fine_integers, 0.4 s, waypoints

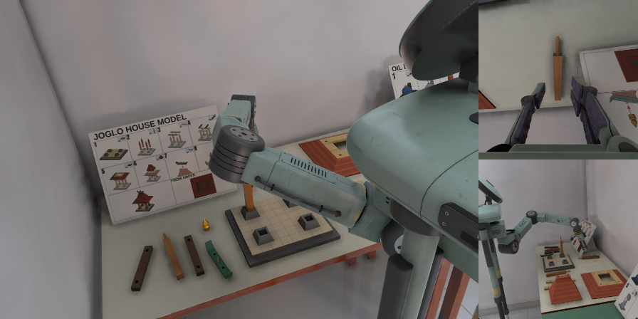R 835 68 93, 30 -8 -95, 26 97 0, 46. Base. Camera -144 483 768, 79 -32 -53, -43 -90 -10
83526,6764,9259,3699,28084,-597,4609,0,0,0

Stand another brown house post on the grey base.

85389,6067,3029,3568,28018,-563,4613,-17,-4,0
